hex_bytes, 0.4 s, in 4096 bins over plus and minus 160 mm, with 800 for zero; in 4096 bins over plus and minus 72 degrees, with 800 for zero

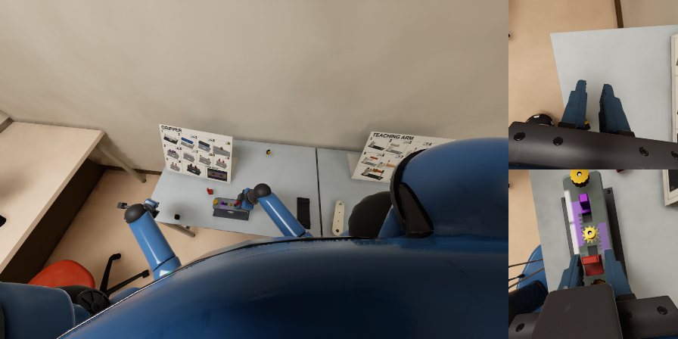R -79 842 278, -50 86 7, 13 0 99, 31. L -500 821 248, -31 88 36, 44 -20 87, 21. Base. Head -16 60. Camera 948, 0 87 50, 100 0 0

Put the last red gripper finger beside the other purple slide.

7E3805667800800800AB36F79617B583F7DD7CE889800800800800800
